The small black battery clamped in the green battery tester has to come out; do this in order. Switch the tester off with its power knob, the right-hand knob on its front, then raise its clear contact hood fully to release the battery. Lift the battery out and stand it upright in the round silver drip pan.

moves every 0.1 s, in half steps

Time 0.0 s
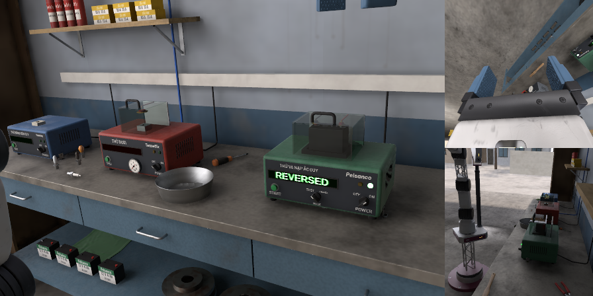C519 R537503373500600500477500597094e388473417

hold
R500502502
R501504504500502502500
R504510512501506504500
R508518517503510506497
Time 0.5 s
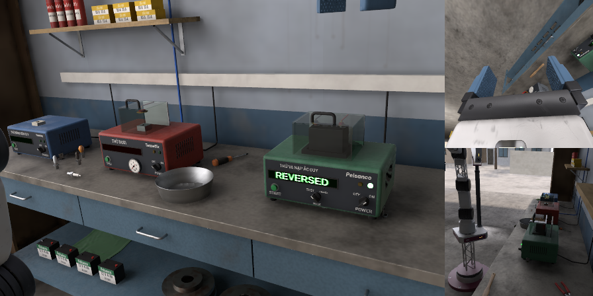C519 R538504374499600500478500598094e389473417

R510528525503512508500
R508536531504516512500
R510544539504520514500
R515552546506524515495
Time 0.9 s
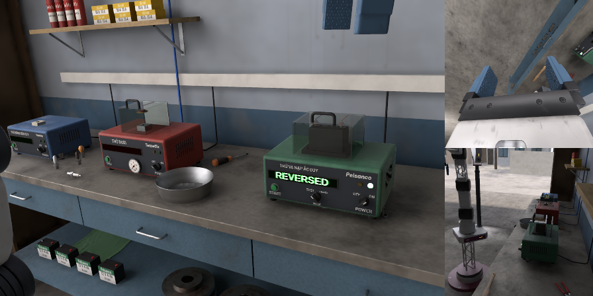C519 R540512381491600503490496599091e392474417

R517556552507528519500
R518560558507530521500
R520562560507530521500
R524562555507530519495
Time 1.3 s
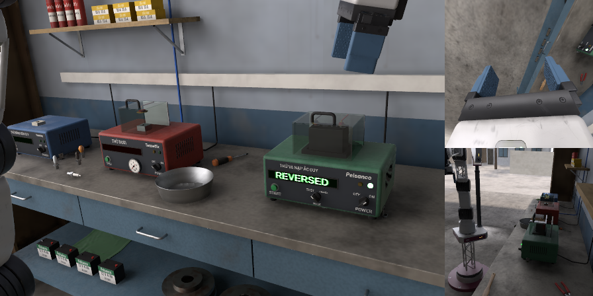C519 R543522391480598510509492599086e400476417

R526564553507530519500
R522564554507530519500
R518562556509530521500
R518562556509530521495
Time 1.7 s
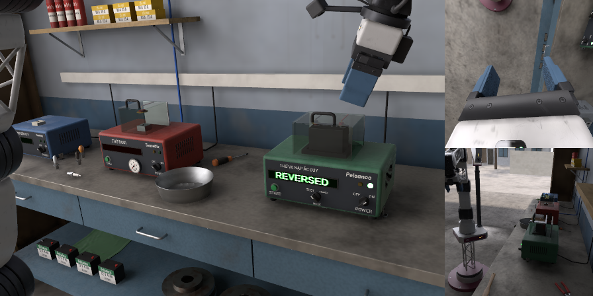C519 R548537404468592521535490593081e409479418

R520562556507532521500
R522558555507532519500
R522560554507530519500
R521564552509530521495
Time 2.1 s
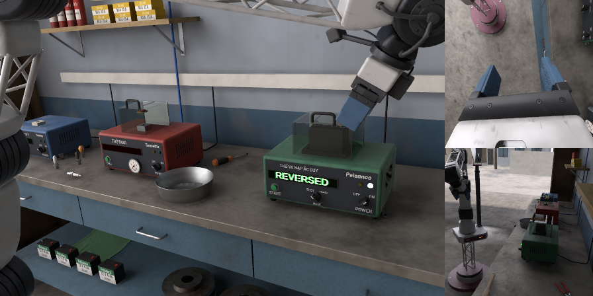C519 R552550416461586533556493583076e418482418

R520564556509532521500
R522562559507532519497
R525562561507530519500
R527564561507530519500
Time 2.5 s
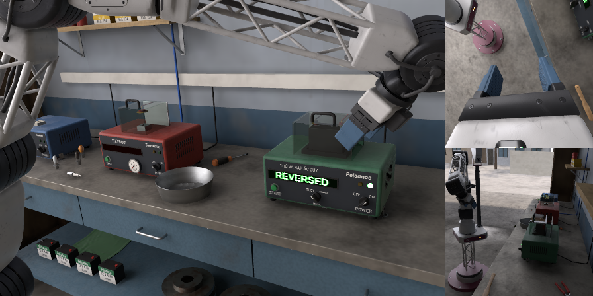C519 R557563428458578547574499568068e427486419

R524564559507530521500
R524562559507532521495
R525562561509532519500
R523562561509532519500
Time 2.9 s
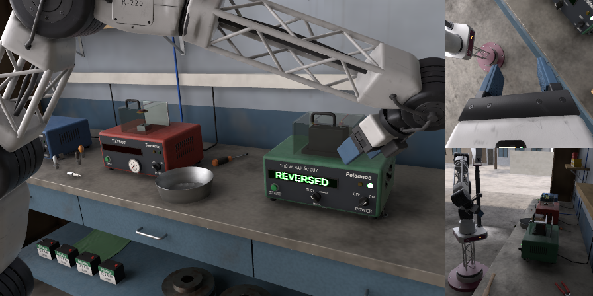C519 R561575439459570558585507552063e435490421

R522566559507530519500
R522564555507530519495
R524560555507532519500
R524558557507532519497
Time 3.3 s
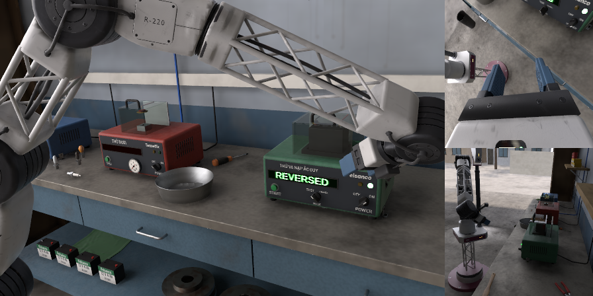C519 R567590453464560572593520530058e442495423

R524560559507532521500
R524560559509532521500
R526560557509532519500
R528562557507530519495
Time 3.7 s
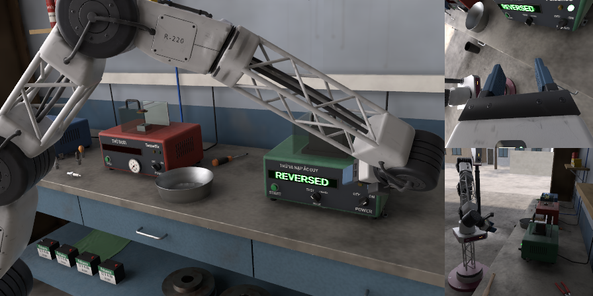C519 R572602465473551582594533510055e449500425

R528564555507530519500
R528564553507532519500
R529562550507532519500
R529560550507532519495
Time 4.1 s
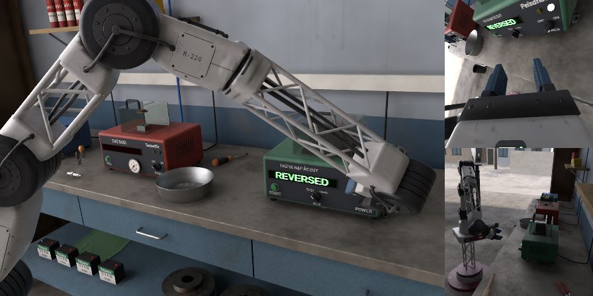C519 R577614475484545588589545494050e456505429

R530558552507532519500
R532560554507532519500
R532562554507530519500
R531558548506528517496
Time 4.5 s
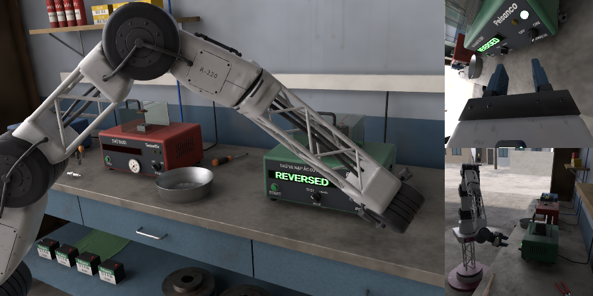C519 R584628488499538592576560476045e463511433

R526550541504526516500
R519544538504522514500
R514534530503518510500
R512530525503516508500
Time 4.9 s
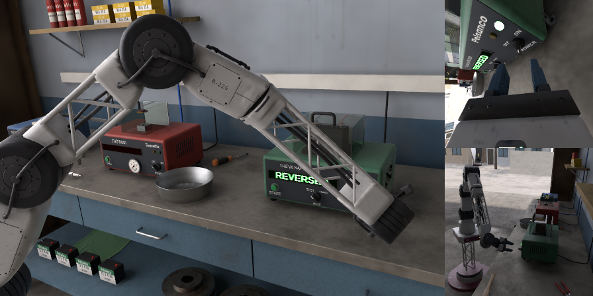C519 R589638496510536593565568466041e467516437

R507522519503512506500
R504516514501506504500
R503508506500504502500
R500502502
